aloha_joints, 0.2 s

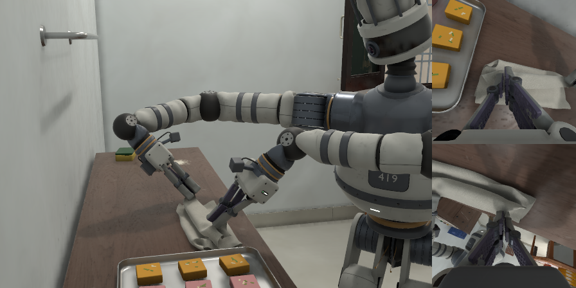R joints 116 83 72 72 -51 -111 25, 269 -445 860, -31 62 -72, -59 -72 -36, 1. L joints 103 -13 88 81 -119 -54 -107, 386 -279 858, 33 -59 -74, -57 -74 34, 2. Torso joints 416. Camera 1150 228 1238, -81 -54 -23, -55 83 -1
[1.797, -0.225, 1.531, 1.416, -2.073, -0.935, -1.867, 0.01, 2.032, 1.454, 1.253, 1.260, -0.892, -1.932, 0.437, 0.01, 0.416]

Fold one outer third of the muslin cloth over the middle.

[1.829, -0.206, 1.578, 1.476, -2.048, -1.015, -1.838, 0.00, 2.099, 1.560, 1.303, 1.402, -0.875, -1.945, 0.503, 0.00, 0.417]
